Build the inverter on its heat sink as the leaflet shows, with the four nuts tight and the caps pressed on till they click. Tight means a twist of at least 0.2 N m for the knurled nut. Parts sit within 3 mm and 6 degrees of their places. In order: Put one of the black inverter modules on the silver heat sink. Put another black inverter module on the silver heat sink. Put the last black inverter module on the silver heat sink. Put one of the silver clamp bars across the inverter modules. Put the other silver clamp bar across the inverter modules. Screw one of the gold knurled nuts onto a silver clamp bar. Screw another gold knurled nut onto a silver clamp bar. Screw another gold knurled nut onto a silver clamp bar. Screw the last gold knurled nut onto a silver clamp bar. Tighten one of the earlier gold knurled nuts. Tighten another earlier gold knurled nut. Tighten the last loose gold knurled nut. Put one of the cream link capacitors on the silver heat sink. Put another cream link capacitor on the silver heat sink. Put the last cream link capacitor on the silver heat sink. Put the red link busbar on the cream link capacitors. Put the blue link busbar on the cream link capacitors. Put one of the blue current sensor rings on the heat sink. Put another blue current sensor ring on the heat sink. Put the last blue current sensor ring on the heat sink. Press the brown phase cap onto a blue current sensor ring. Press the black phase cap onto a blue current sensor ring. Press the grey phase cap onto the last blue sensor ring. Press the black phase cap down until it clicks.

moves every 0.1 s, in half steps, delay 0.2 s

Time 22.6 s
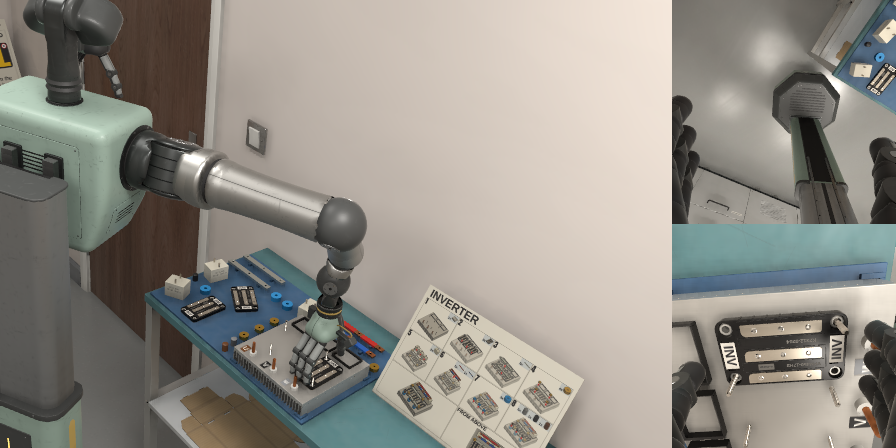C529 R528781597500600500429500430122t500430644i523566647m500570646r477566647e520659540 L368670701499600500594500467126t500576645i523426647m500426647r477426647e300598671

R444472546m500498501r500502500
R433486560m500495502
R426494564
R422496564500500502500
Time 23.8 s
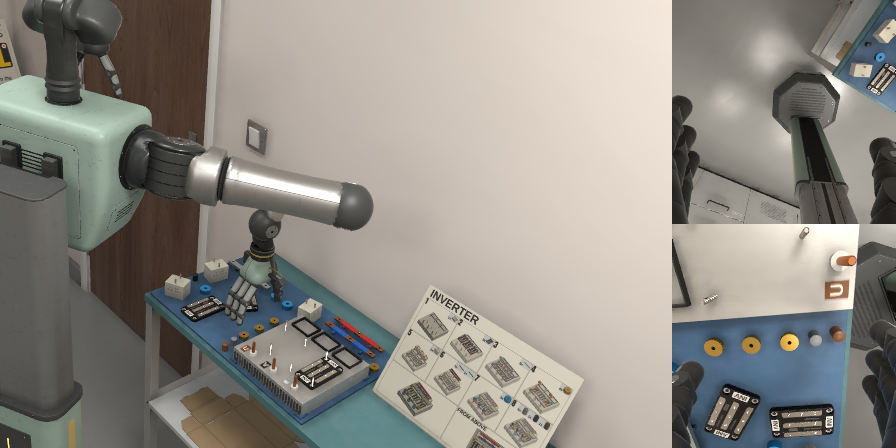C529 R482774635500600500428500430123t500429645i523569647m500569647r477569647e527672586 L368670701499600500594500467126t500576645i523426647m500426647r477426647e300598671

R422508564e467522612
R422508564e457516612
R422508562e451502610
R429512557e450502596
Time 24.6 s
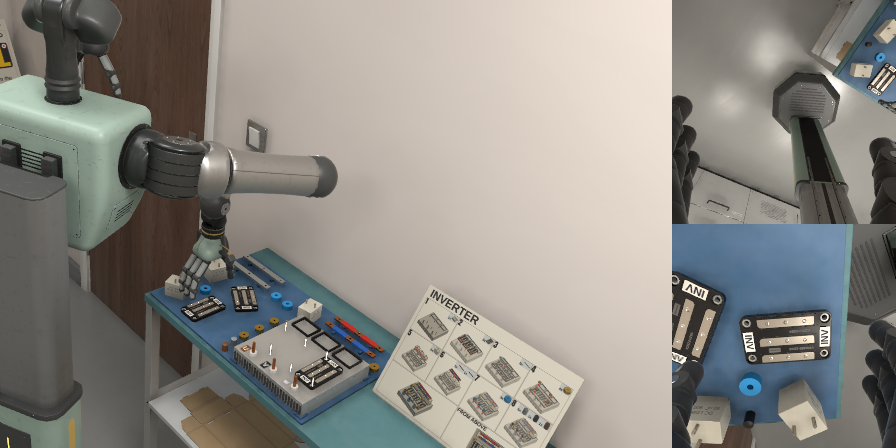C529 R452781661500600499428499430123t500429645i523569647m500569647r477569647e510680628 L368670701500600500594500467126t500576645i523426647m500426647r477426647e300598671

R498550500
R501536496
R501524496
hold
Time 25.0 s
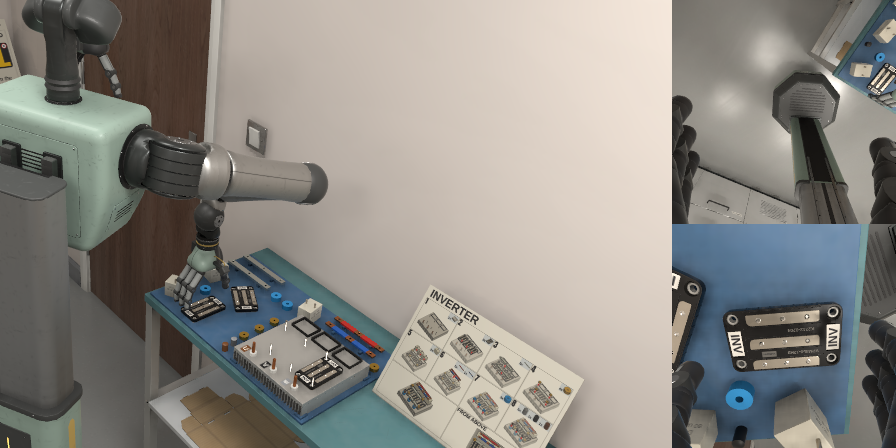C529 R450791662500600499428499430123t500429645i523569647m500569647r477569647e507686629 L368670701500600500594500467126t500576645i523426647m500426647r477426647e300598671

R498502498
hold
hold
R501508496
R499518494
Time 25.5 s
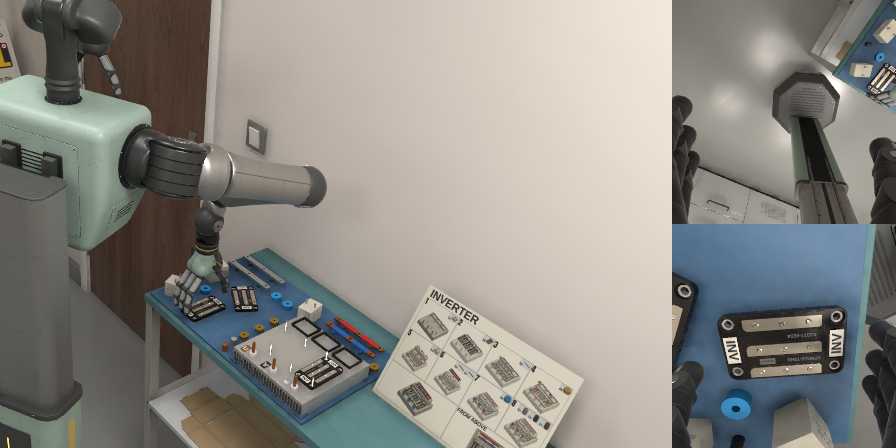C529 R450792662500600500428500430123t500429645i523569647m500569647r477569647e507687629 L368670701500600500594500467126t500576645i523426647m500426647r477426647e300598671

R499526494
R498530498
R498524498
R498514498
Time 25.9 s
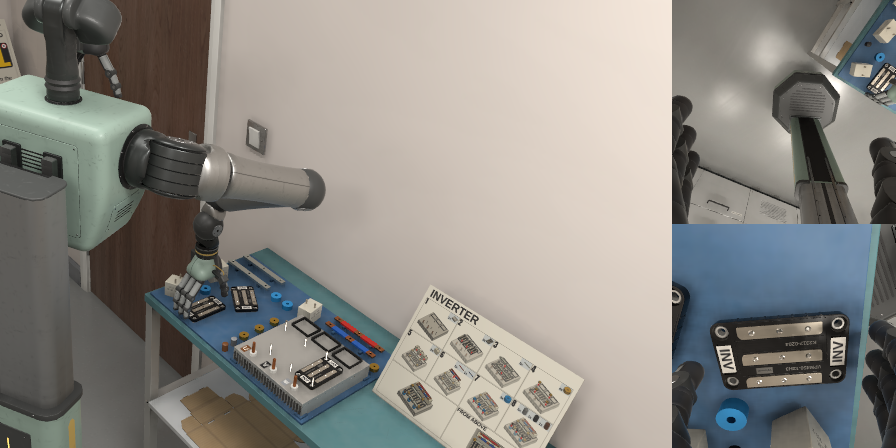C529 R450797661500600499428499430123t500429645i523569647m500569647r477569647e506690628 L368670701500600500594500467126t500576645i523426647m500426647r477426647e300598671

R500506498
hold
Rt500501500
Rt500502500i500499500m500498500r500498500
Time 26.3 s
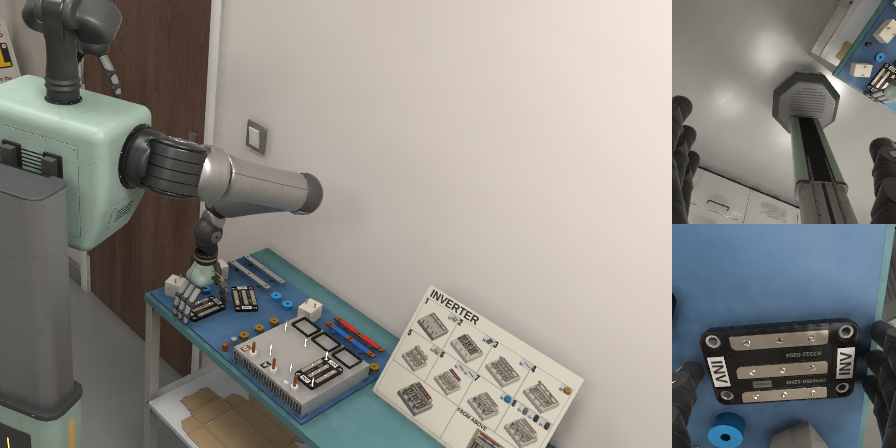C529 R450800661500600500428500430123t500429645i523569647m500569647r477569647e505691628 L368670701500600500594500467126t500576645i523426647m500426647r477426647e300598671

Rt500505500i500495500m500495500r500495500
Rt500509500i500492500m500492500r500492500
Rt500512500i500489500m500490500r500494500
Ri500495500m500495500r500495500
Rt500504502r500497501
Rt500513504i500493502m500493502r500492502
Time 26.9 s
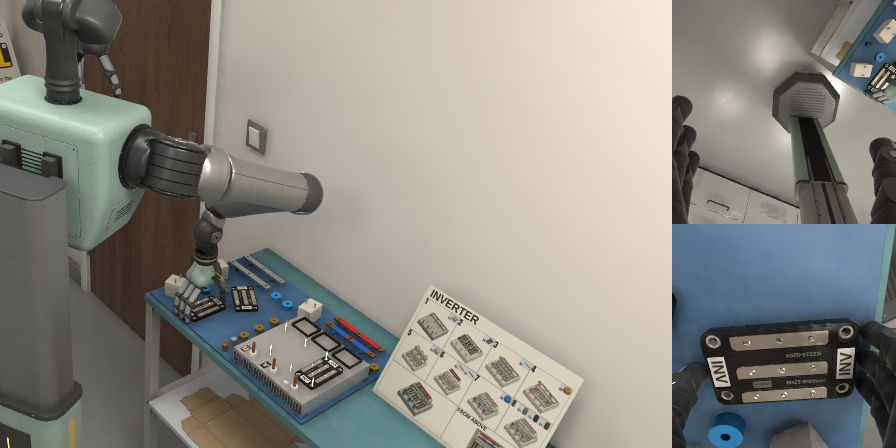C529 R450800661500600500428500430108t500435644i523561647m500561646r477563646e505691628 L368670701500600500594500467126t500576645i523426647m500426647r477426647e300598671

Rt500524503i500487502m500487502r500486502
Rt500528502i500486502m500486502r500485502
R500498498t500530501i500484501m500483501r500483501
R500492498i500483501
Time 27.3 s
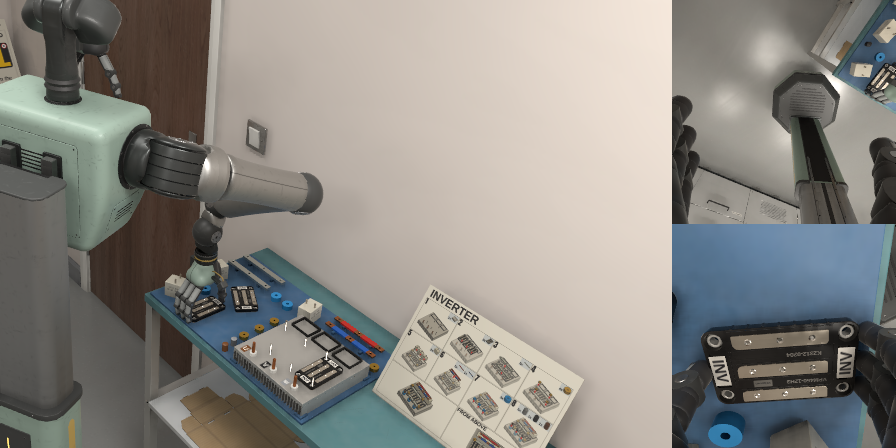C529 R450800661500600500428500430105t500437646i523560647m500560647r477560647e505691628 L368670701500600500594500467126t500576645i523426647m500426647r477426647e300598671

R500478498t500530500e500484508
R498462500
R498460500t500529500i500485501r500485501
R498466498
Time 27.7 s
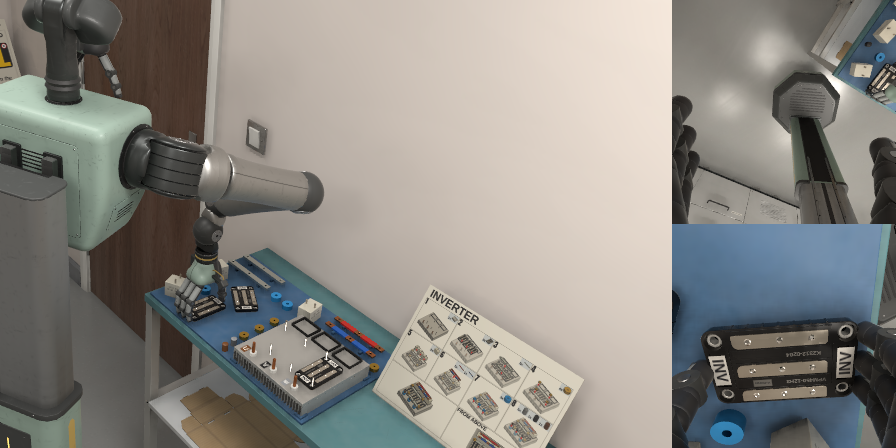C529 R450797661500600500428500430104t500437646i523559647m500559647r477559647e506688629 L368670701499600500594500467126t500576645i523426647m500426647r477426647e300598671

R498480498t500526501i500486501m500486501r500487501
R500492500t500525501i500487501m500487501
Rt500523502i500488501r500488501
Rt500522502m500488501r500489501
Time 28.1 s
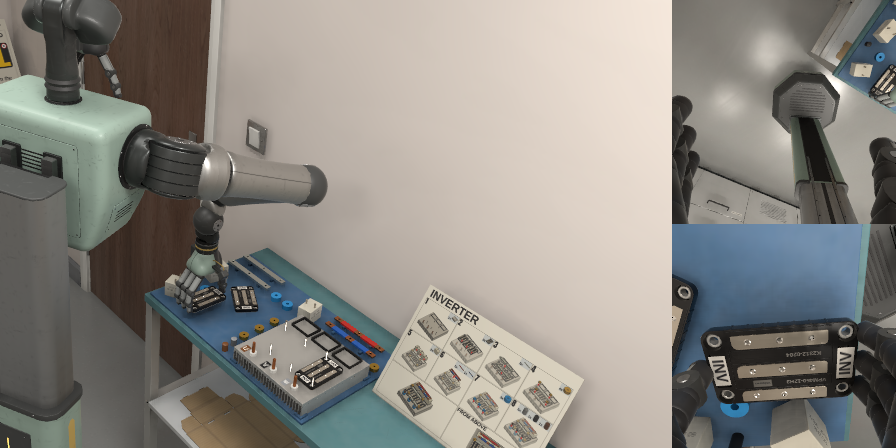C529 R450791661500600500428500430104t500437645i523559647m500559647r477559647e507686629 L368670701500600500594500467126t500576645i523426647m500426647r477426647e300598671

R501496496t500521502i500489501
R503488495m500489501
R508480489t500520502r500490501
R525474479
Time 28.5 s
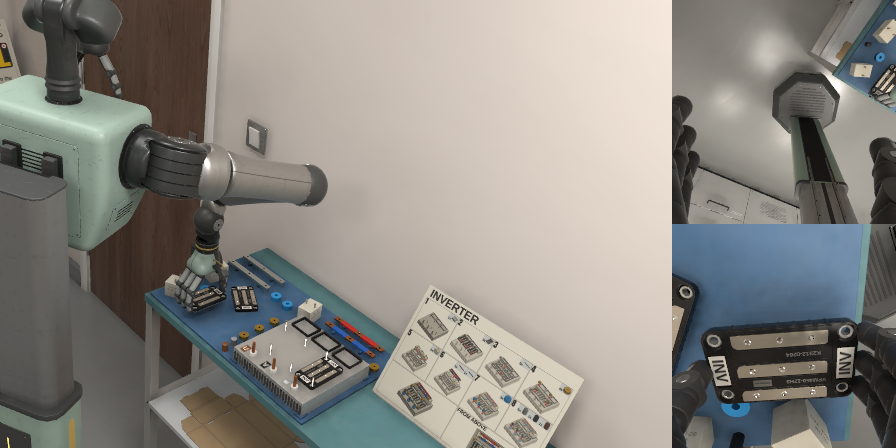C529 R450791661500600500428499430104t500437645i523559647m500559647r477559647e508685628 L368670701500600500594500467126t500576645i523426647m500426647r477426647e300598671

R542468464
R559468453
R571470443
R572472437
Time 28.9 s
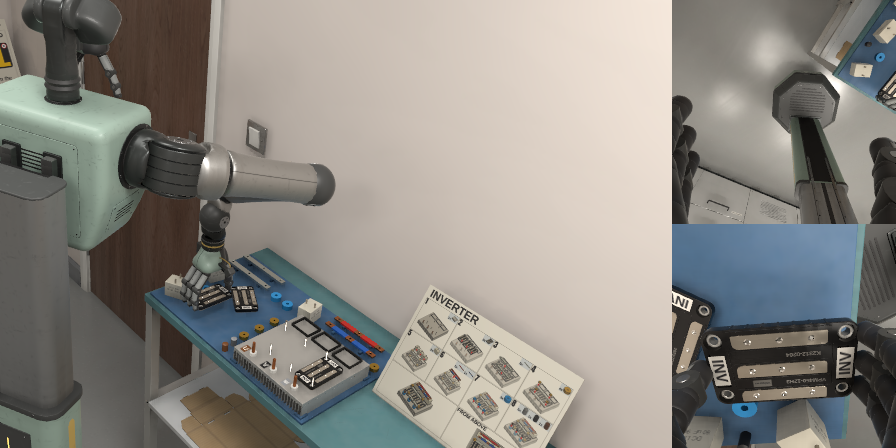C529 R457785656500600500428500430105t500437645i523559647m500559647r477559647e515681619 L368670701500600500594500467126t500576645i523426647m500426647r477426647e300598671

R574472437
R575472440e536462405
R574474439
R572476439
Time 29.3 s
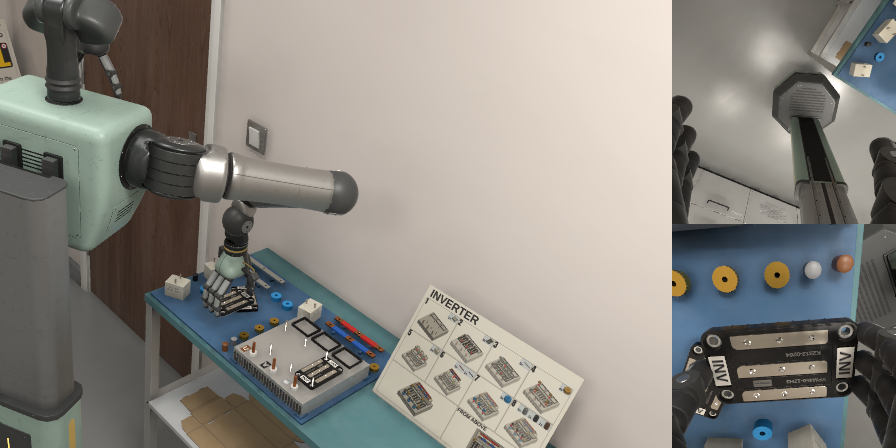C529 R474779642500600500428500430105t500437645i523559647m500559647r477559647e525673597 L368670701500600500594500467126t500576645i523426647m500426647r477426647e300598671

R574480437
R576482438
R576484436
R574484437
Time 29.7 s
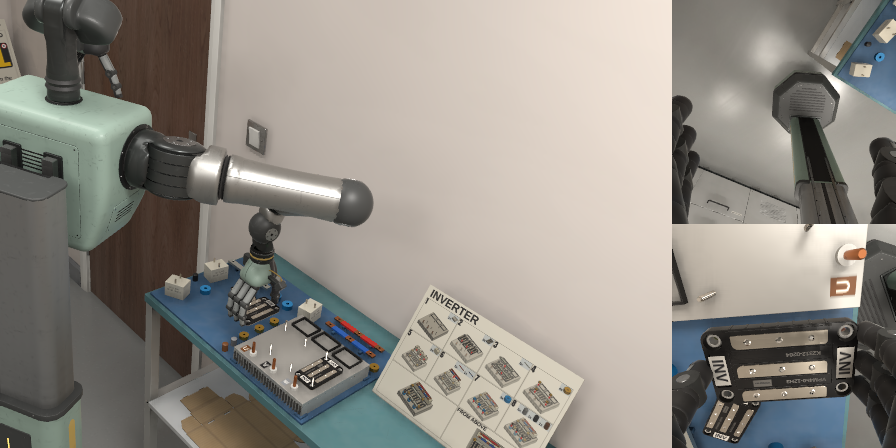C529 R491775629500600500429500430105t500437645i523559647m500559647r477559647e528667573 L368670701500600500594500467126t500576645i523426647m500426647r477426647e300598671

R574486439
R566490446
R557498452
R539512467
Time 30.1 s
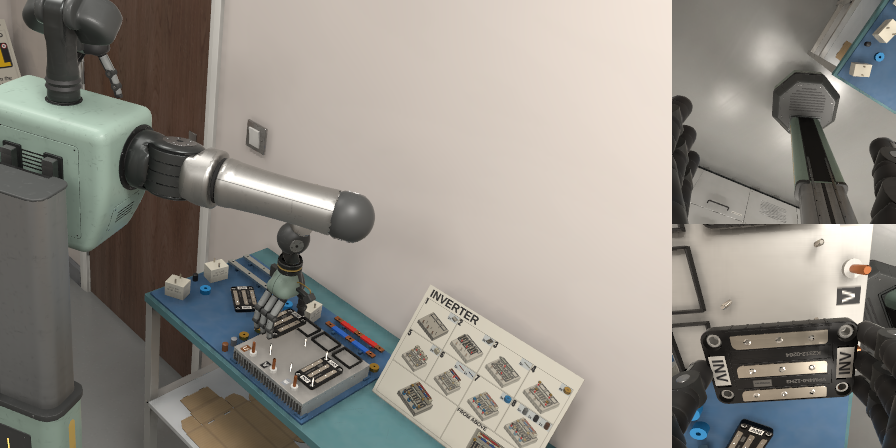C529 R508772616500600500428500430105t500437645i523559647m500559647r477559647e525663553 L368670701499600500594500467126t500576645i523426647m500426647r477426647e300598671

R522522480
R508528491500500498500
R498528498
R496522497
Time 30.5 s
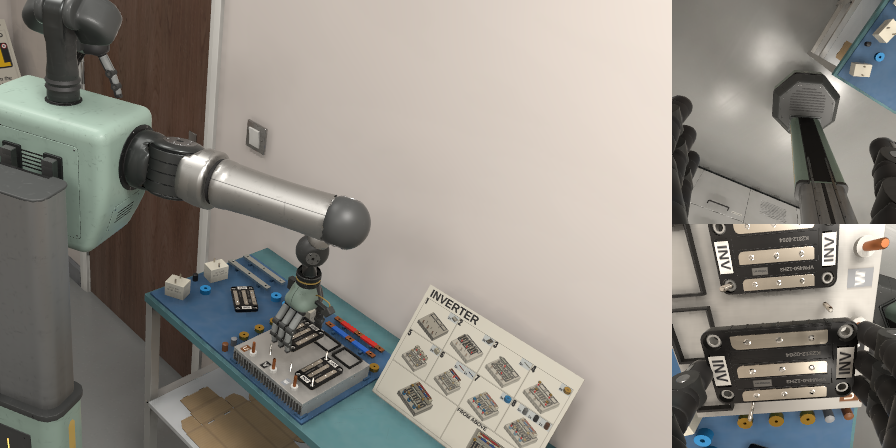C529 R516776610500600500428500430105t500437645i523559647m500559647r477559647e524663549 L368670701499600500594500467126t500576645i523426647m500426647r477426647e300598671

R496514497
hold
hold
R498496500
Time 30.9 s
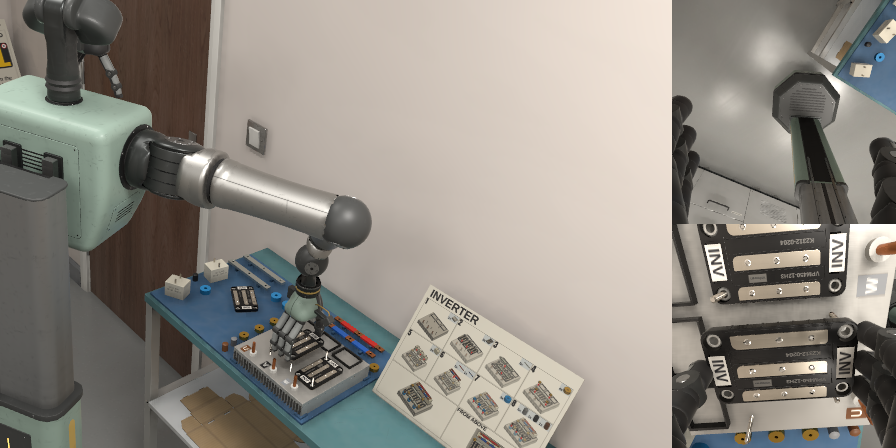C529 R516781610500600500429500430105t500437645i523559647m500559647r477559647e524663551 L368670701499600500594500467126t500576645i523426647m500426647r477426647e300598671

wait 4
R496496499
hold
hold
R498498500
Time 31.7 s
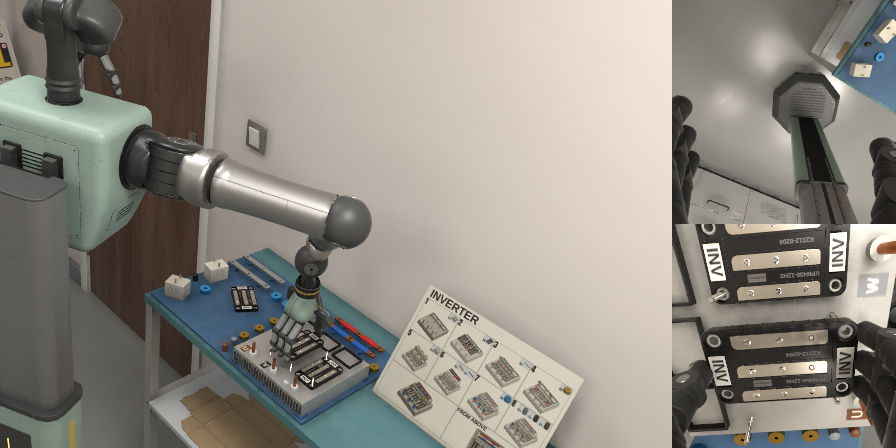C529 R516781610500600500428500430105t500437645i523559647m500559647r477559647e524663551 L368670701499600500594500467126t500576645i523426647m500426647r477426647e300598671

R496500499
R496504497
R496506497
R496508497
R496508499
R496504499
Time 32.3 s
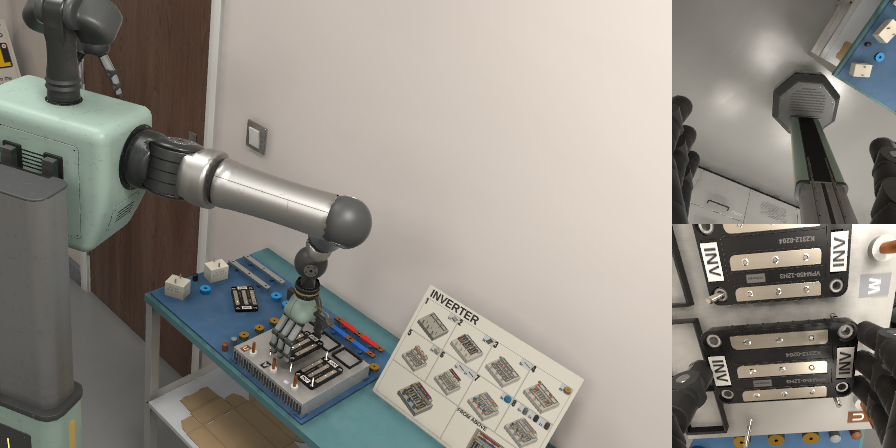C529 R516782610500600500428500430105t500437645i523559647m500559647r477559647e525664552 L368670701499600500594500467126t500576645i523426647m500426647r477426647e300598671

hold
R498498498
hold
hold
hold
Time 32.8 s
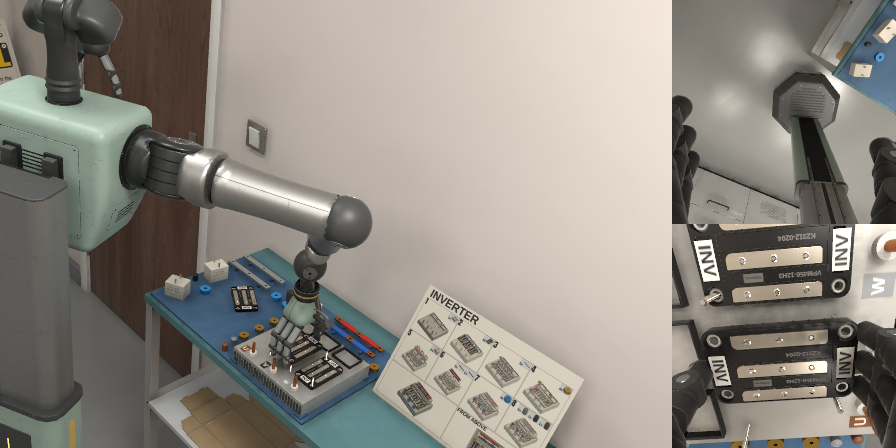C529 R515784610500600500428500430105t500437645i523559647m500559647r477559647e525664553 L368670701499600500594500467126t500576645i523426647m500426647r477426647e300598671

R496504499
R496512499
R498516498
R498516500
R498512500
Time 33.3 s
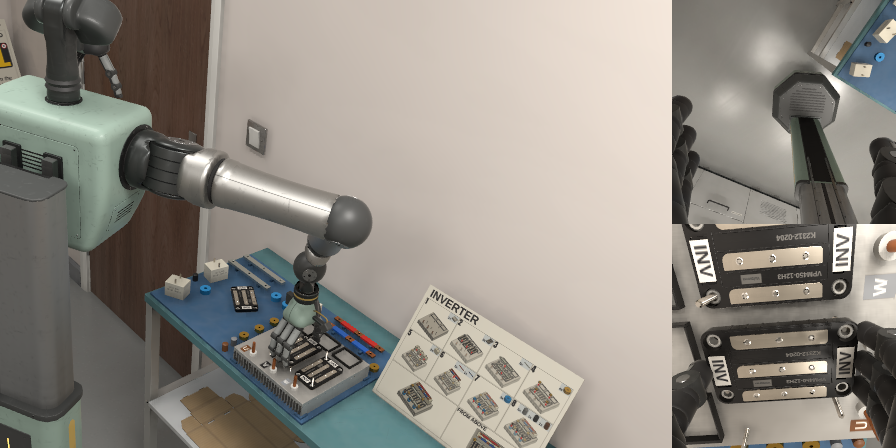C529 R515786610500600500428500430105t500437645i523559647m500559647r477559647e525665554 L368670701499600500594500467126t500576645i523426647m500426647r477426647e300598671

R498506500
hold
hold
hold
